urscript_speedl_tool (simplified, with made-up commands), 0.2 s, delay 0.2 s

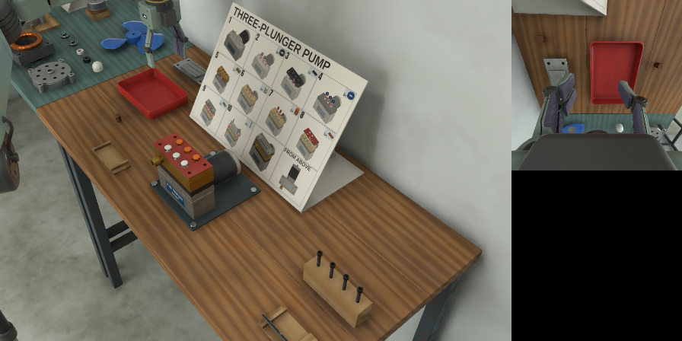R -233 709 1168, -1 100 -2, -77 -2 -64, 72. Base. Camera 826, -1 69 72, 100 1 0

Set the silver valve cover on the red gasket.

speedl(in_tool([-0.052, -0.152, 0.079, 0.00, 0.00, 0.00]), a=5)
rq_move(101)
set_base([0.000, 0.000, 0.00])
